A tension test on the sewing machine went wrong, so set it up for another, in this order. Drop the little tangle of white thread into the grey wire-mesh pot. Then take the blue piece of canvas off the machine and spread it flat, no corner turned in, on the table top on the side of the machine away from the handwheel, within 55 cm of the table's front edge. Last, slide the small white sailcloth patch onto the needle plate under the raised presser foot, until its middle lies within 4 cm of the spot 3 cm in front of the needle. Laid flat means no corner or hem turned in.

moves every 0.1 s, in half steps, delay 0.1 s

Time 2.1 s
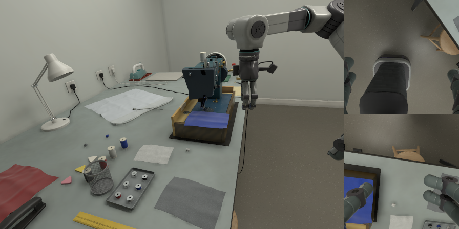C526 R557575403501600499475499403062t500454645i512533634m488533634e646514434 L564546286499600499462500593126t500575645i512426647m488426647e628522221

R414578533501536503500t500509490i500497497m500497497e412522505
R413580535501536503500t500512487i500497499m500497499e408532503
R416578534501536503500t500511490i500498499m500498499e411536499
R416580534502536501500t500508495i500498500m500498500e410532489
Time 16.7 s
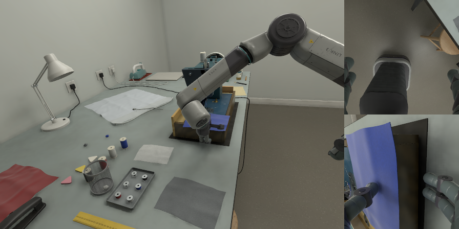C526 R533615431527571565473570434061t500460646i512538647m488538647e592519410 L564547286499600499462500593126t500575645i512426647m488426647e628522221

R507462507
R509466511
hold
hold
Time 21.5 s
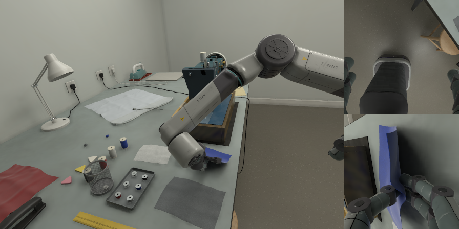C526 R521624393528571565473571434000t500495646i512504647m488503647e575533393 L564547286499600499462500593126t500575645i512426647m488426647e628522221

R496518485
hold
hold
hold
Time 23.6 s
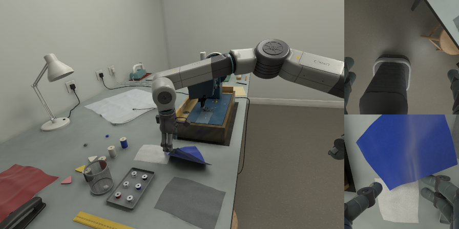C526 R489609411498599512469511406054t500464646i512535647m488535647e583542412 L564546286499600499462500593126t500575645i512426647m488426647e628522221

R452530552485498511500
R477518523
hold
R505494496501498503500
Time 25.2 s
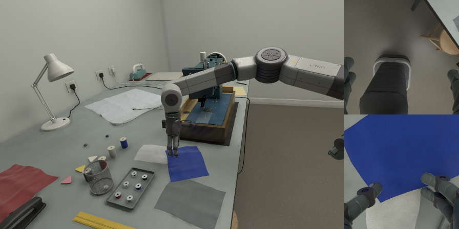C526 R499621410498600500482499402054t500464646i512535647m488535647e593547426 L564546286499600499462500593126t500575645i512426647m488426647e628522221

R540538484
R526536491
R515526496498502499500
R518510498500514500500
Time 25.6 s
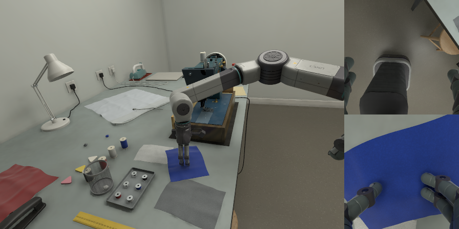C526 R506629406499600499483499401054t500464646i512534646m488534646e595549428 L564546286499600499462500593126t500575645i512426647m488426647e628522221

R534508504501528498500
R543508505501536498500
R544508506501536498500
R544508506501536498500
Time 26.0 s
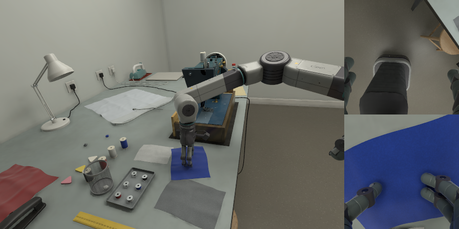C526 R511629406499600499464499407054t500464645i512535646m488535646e601552433 L564546286499600499462500593126t500575645i512426647m488426647e628522221

R545508504499536497500
R545508504499536497500
R543508505501534498500i500500501
R528508505501522498500
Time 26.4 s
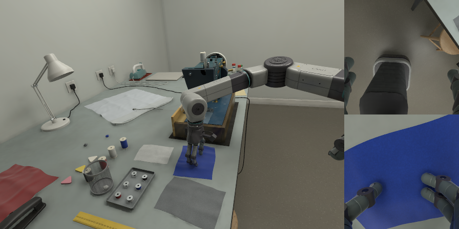C526 R519629407498600499442498419054t500465645i512535646m488535646e609560439 L564547286499600499462500593126t500575645i512426647m488426647e628522221

R515508503
hold
hold
R505480503
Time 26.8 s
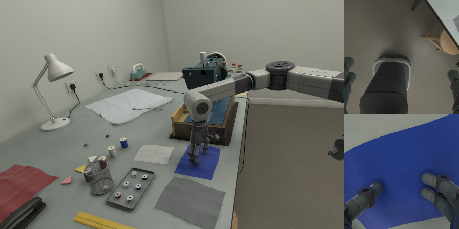C526 R521629407498600499437498422054t500465645i512536647m488536647e609561439 L564547286499600499462500593126t500575645i512426647m488426647e628522221

R497454505501498498500t500498500
R466434511501486503500t500499500
R438432520504474505500e452426464
R412434529505468506500t500501500e435420446
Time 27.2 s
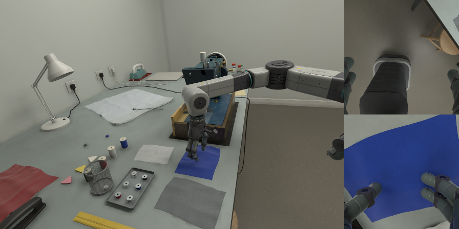C526 R516621409498600499442498419055t500463645i512535647m488535647e605554436 L564546286499600499462500593126t500575645i512426647m488426647e628522221

R396442535504464508500
R386464538503466507500
R386488538503472507500
R406512530503480507500
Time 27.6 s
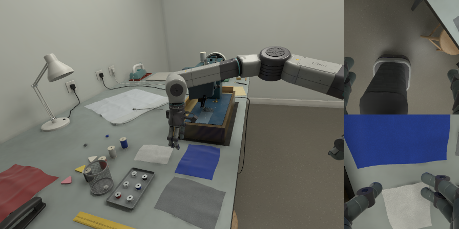C526 R494612417495600501463499407054t500464645i512535647m488535647e588544420 L564546286499600499462500593126t500575645i512426647m488426647e628522221

R430522525504488505500
R465516515502496504500
R491504506
hold
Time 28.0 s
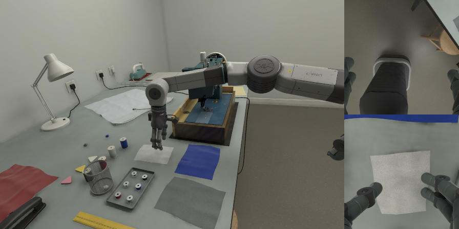C526 R480616421492600502470499405054t500464645i512535647m488535647e579549410 L564547286500600499462500593126t500575645i512426647m488426647e628522221

hold
hold
hold
R507498500
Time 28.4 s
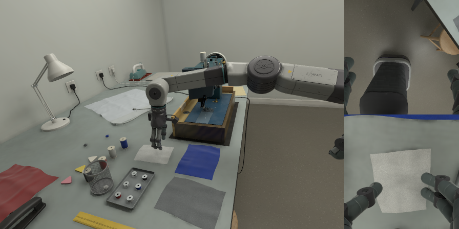C526 R480615421491600502470499405054t500464645i512535647m488535647e579549410 L564546286499600499462500593126t500575645i512426647m488426647e628522221

hold
R510496500
hold
R506496499
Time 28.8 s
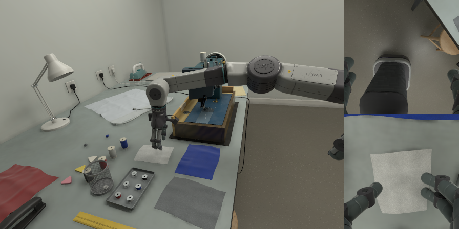C526 R481616421491600502470499405054t500464645i512535647m488535647e580549411 L564546286499600499462500593126t500575645i512426647m488426647e628522221

hold
R507506497
R508528498
R510548500
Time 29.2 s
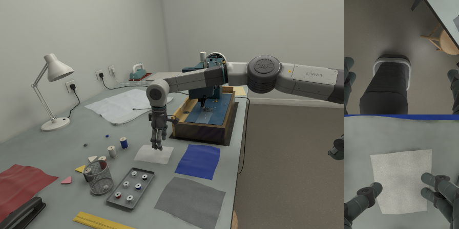C526 R481617421491600502470499405054t500464645i512535647m488535647e580550411 L564546286499600499462500593126t500575645i512426647m488426647e628522221

R507550500500498500500
R506540499
R504530498
R505520496
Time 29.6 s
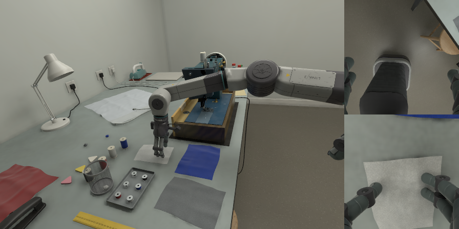C526 R481628421492600502471499404054t500464645i512535647m488535647e579554411 L564547286499600499462500593126t500575645i512426647m488426647e628522221

hold
Ri500501500
hold
hold
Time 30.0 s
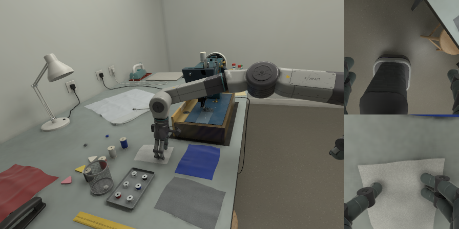C526 R481629421491600501471498404053t500464645i512534646m488535647e579554411 L564546286499600499462500593126t500575645i512426647m488426647e628522221

Rt500505500i500495501m500495500
Rt500511500i500489501m500489500
Rt500512500i500488501m500488500
Rt500512500i500488500m500488500
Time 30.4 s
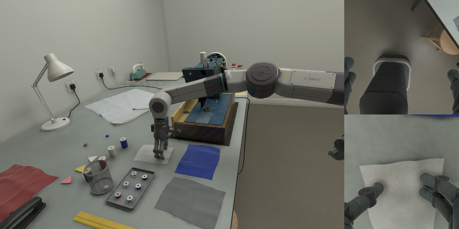C526 R481629421491600501471498404042t500471646i512531647m488528647e579554410 L564546286499600499462500593126t500575645i512426647m488426647e628522221

Rt500512500i500487500m500488500
Rt500505500i500487500m500494500
Rt500505500i500495500m500494500
Rt500504500i500495500
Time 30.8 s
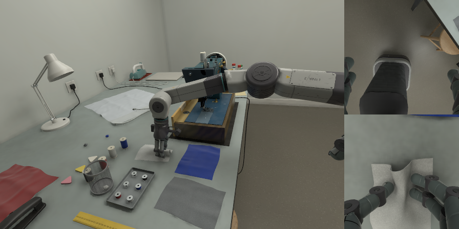C526 R481629421491600501471498404019t500481646i512517647m488517647e579554410 L564546286499600499462500593126t500575645i512426647m488426647e628522221

R507492500t500504499i500498499m500497499
R507470500t500507497i500494498m500494497
R507440500502500501500t500511496i500492498m500491497
R508416498i500493498
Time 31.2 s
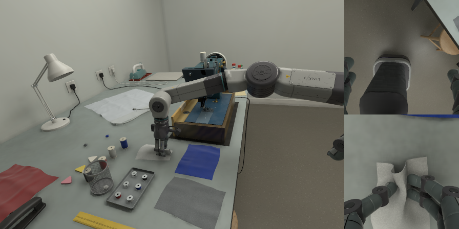C526 R481626421492600501471499404008t500488644i512513645m488512645e580551411 L564547286500600499462501593126t500575645i512426647m488426647e628522221

R513404499501500503500
R513394502502502504500t500502500i500498500e509468504
R514398505502502504500t500500501i500499501m500499501e508474506
R513416506502502504500t500498501i500500501m500500501
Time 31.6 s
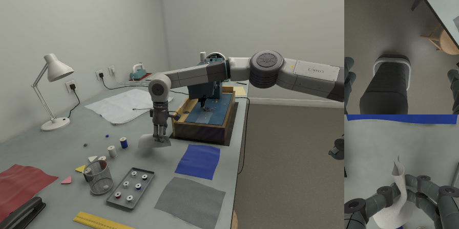C526 R482606422489599503470499404000t500493643i512509645m488508645e584543414 L564546286499600499462500593126t500575645i512426647m488426647e628522221

R511444505t500498501
R507470500
Rt500499501i500501500m500501500
Rt500499501i500501501
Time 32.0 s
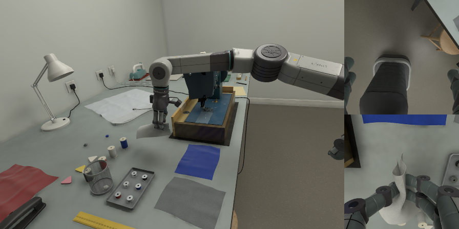C526 R483597423488599503470499405001t500491644i512510645m488508646e585541415 L564546286499600499462500593126t500575645i512426647m488426647e628522221

R506496499
Rt500499500
hold
hold
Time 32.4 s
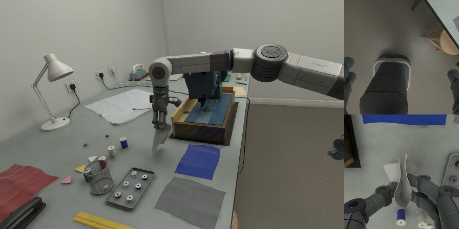C526 R483597423488599503470500405004t500489645i512511646m488509646e585541415 L564546286499600499462500593126t500575645i512426647m488426647e628522221

hold
Rm500500501
hold
R510490500
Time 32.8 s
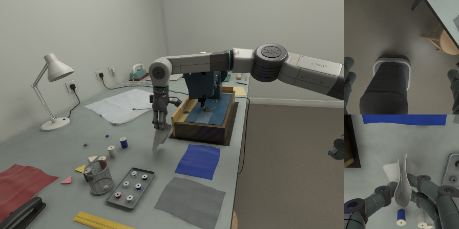C526 R483597423488599503470500405004t500489645i512511646m488510646e585541415 L564546286499600499462500593126t500575645i512426647m488426647e628522221

R528470502502502504500
R549448507503502507500
R567428515503504509500
R579420520505506511500
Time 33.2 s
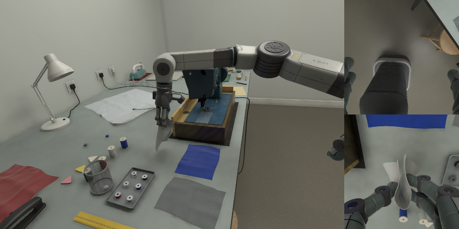C526 R489590424485599505469500405004t500489645i512511646m488510647e595537425 L564546286500600499462500593126t500575645i512426647m488426647e628522221

R582416525505506511500
R581424534505504511500
R579442552505504511500
R576464566505504511500
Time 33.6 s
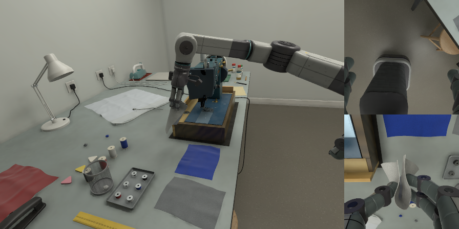C526 R505574430475596509466500406004t500489645i512511646m488510647e610547438 L564546286499600499462500593126t500575645i512426647m488426647e628522221

R568484578504504508500e509632518
R559498584504504505500
R559506591505504506500
R557508583505502506500e518570498
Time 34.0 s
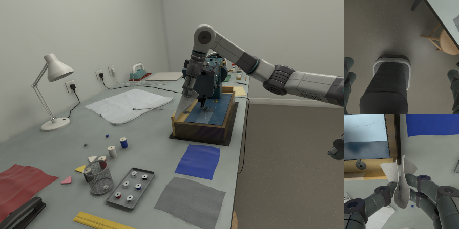C526 R518571447468594511463499407004t500489645i512511646m488510647e612575439 L564547286500600499462500593126t500575645i512426647m488426647e628522221

R563524560505502503500e535558505
R568538535503502502500e546556507
R566550506e553560505
R558550489e555548504
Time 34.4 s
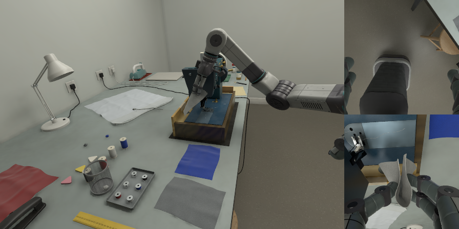C526 R530578457464593513462499407004t500489645i512511646m488510647e621588440 L564547286499600499462500593126t500575645i512426647m488426647e628522221

R552552480498500499500e557538505
R546550478497500498500e559528506
R544550482494500498500e559520506
R542548485494500498500e561516506
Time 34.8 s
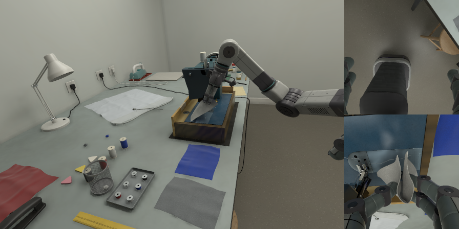C526 R540589454465593513462498407004t500489645i512511646m488510647e634596441 L564547286500600499462500593126t500575645i512426647m488426647e628522221

R536550486494498498500e555512504
R529550486494498498500e552510502
R524546490e545506502
R521542490496500499500e542502502
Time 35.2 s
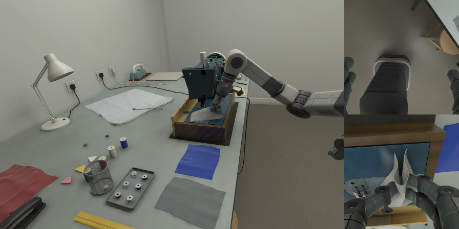C526 R547600451466594509463495407004t500489645i512511647m488510647e646598442 L564546286499600499462500593126t500575645i512426647m488426647e628522221

R517534492e530504499
R512522494
R509512497
Ri500501500
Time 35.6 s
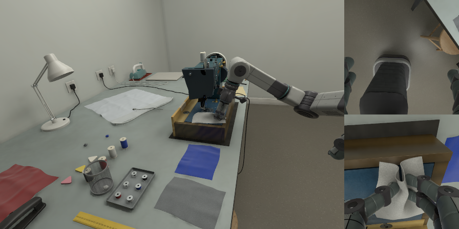C526 R550607450465594507463493407004t500489645i512510646m488510647e651600441 L564546286499600499462500593126t500575645i512426647m488426647e628522221

hold
hold
R502504501
Rt500495501i500507502m500505500
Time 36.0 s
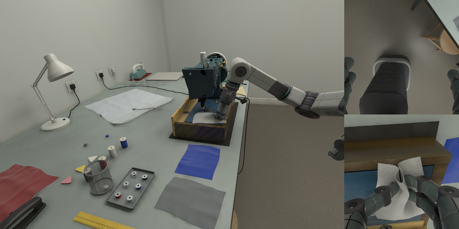C526 R550607449466594507463493407004t500489645i512510645m488510647e651600441 L564547286499600499462500593126t500575645i512426647m488426647e628522221

R501504498503500499500t500486501i500515502m500515500
R501504498504500498500t500481501i500521502m500520500
Rt500482500i500522502m500517500
Rt500485500i500520502
